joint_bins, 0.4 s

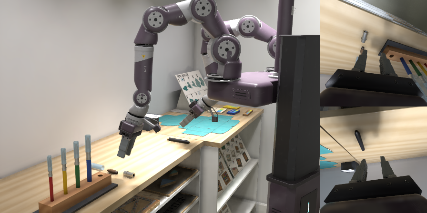R joints -28 58 28 108 2 -58 0, 432 8 980, 62 31 -72, -45 89 0, 40. L joints 51 31 60 86 -1 -15 -21, 286 466 967, 19 23 -95, -49 86 11, 38. Torso joints 927. Base. Camera -739 1174 1396, 74 -64 -20, -65 -76 0

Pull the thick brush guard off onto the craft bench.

110 125 134 134 123 117 127 109 142 101 147 147 128 68 144 104 128 128 128 128
